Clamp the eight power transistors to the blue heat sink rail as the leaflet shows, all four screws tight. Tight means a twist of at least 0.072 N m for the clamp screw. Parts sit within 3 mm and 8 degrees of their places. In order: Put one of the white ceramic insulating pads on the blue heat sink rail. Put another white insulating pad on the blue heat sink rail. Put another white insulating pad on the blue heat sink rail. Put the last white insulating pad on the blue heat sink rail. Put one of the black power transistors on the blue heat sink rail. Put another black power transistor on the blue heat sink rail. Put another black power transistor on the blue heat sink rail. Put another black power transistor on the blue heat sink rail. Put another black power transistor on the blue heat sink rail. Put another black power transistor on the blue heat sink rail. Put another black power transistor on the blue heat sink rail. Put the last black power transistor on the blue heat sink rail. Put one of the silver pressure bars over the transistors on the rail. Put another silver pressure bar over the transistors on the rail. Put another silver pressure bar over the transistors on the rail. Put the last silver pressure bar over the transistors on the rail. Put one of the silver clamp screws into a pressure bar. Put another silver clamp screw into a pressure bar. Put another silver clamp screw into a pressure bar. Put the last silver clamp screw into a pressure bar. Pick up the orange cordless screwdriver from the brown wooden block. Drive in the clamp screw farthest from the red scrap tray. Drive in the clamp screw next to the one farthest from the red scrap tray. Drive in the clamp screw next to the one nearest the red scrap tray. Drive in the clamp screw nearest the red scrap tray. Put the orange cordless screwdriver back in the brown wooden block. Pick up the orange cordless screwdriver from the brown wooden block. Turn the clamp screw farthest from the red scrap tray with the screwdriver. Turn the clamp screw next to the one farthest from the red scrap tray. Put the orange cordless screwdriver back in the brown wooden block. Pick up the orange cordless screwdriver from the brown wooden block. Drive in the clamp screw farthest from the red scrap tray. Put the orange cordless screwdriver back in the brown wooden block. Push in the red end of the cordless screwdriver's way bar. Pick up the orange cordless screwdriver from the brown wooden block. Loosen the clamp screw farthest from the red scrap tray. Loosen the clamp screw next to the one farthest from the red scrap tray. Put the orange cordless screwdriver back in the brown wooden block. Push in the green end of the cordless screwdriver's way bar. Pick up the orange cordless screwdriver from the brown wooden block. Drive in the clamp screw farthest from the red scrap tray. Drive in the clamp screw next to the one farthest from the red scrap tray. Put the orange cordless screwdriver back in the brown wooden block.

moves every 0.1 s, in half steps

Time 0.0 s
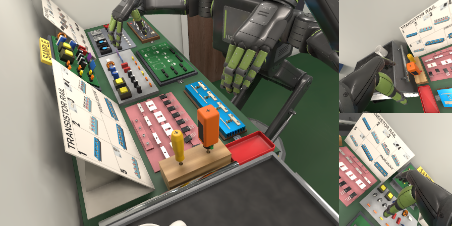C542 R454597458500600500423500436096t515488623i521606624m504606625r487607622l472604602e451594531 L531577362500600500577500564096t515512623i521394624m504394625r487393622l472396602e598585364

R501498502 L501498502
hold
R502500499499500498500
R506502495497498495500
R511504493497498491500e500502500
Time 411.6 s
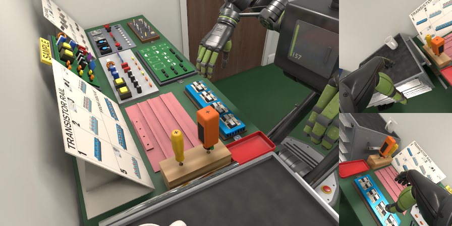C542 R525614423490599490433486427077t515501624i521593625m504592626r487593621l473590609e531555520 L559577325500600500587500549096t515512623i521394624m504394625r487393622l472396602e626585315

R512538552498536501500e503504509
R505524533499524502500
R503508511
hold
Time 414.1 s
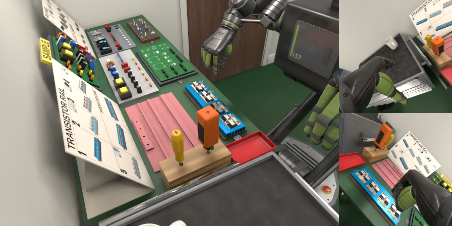C542 R526620429489599492429487431000t522545581i517548625m506544575r490540566l478538560e531559524 L559577325500600500587500549096t515512623i521394624m504394625r487393622l472396602e625585315

R497520516504464501500e490564547
R499520518504462501500
R501520517504464501500
R504520516506464500500
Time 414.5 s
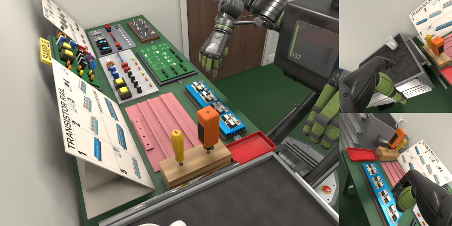C542 R525625433490599492450489414000t521544580i517548624m506543575r490540566l478538560e530571533 L559577325500600500587500549096t515512623i521394624m504394625r487393622l472396602e626585315

R504520514506464500500
R502522513504464501500e503542524
R502524513504462501500e501542517
R502522513506462502500
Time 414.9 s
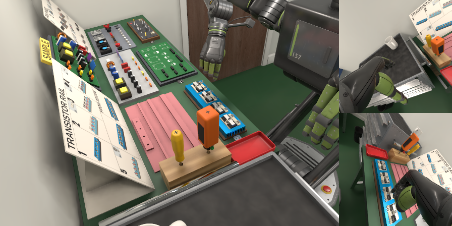C542 R526631436492599494476492403000t521544580i517548624m506543575r490540566l478538560e531579538 L559577325500600500587500549096t515512623i521394624m504394625r487393622l472396602e626585315

R502522513506464502500
R503526511506466500500
R505534512504468499500
R505542512504476501500
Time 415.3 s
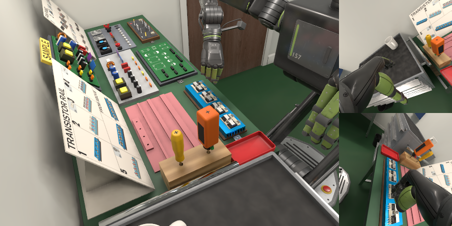C542 R526637438493600496502496400000t521544580i517548624m506543575r490540566l478538560e530583539 L559577325500600500587500549096t515512623i521394624m504394625r487393622l472396602e626585315

R504550507
R503542503
R503520503
hold
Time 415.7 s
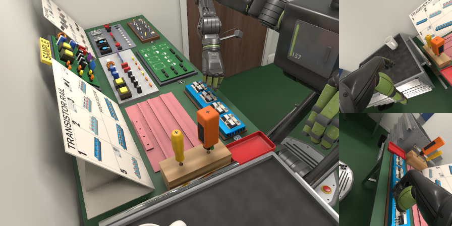C542 R527645439493600497506497400000t521544580i517548624m506543575r490540566l478538560e530586539 L559577325500600500587500549096t515512623i521394624m504394625r487393622l472396602e626585315

R502498501
hold
R497498511
R486496533
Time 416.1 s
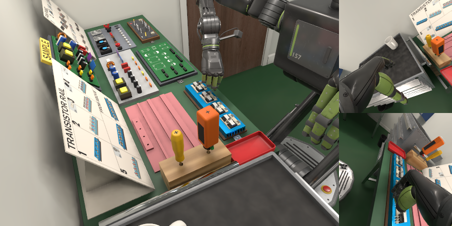C542 R526645441492600497506498400000t521544580i517548624m506543575r490540566l478538560e530587540 L559577325500600500587500549096t515512623i521394624m504394625r487393622l472396602e626585315

R480496552
R480498559
R481500557500498500500
R481504551
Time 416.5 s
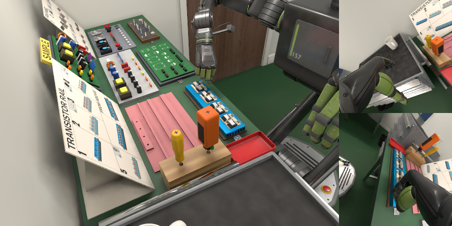C542 R521645453492600496507497400000t521544580i517548624m506543575r490540566l478538560e540596550 L559576325500600500587500549096t515512623i521394624m504394625r487393622l472396602e626585315

R485504537
R490502518500500500500
hold
hold
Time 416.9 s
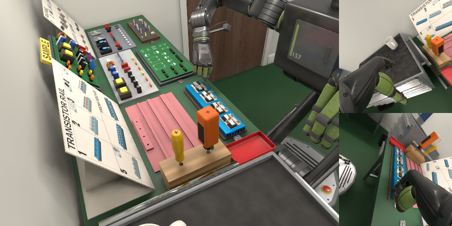C542 R520646457493600496507496400000t521544580i517548624m506543575r490540566l478538560e544599553 L559576325500600500587500549096t515512623i521394624m504394625r487393622l472396602e626585315

R502498499
hold
R501498498
R497498495501500502500
R494498494
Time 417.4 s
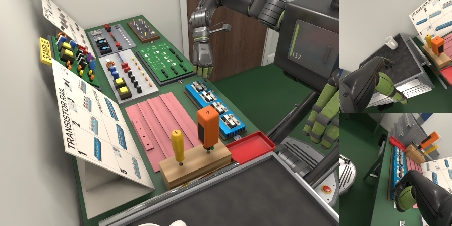C542 R519646456492600497507497400000t521544580i517548624m506543575r490540566l478538560e544598553 L559576325500600500587500549096t515512623i521394624m504394625r487393622l472396602e626585315

R495498496
R496498499
R496498499
hold
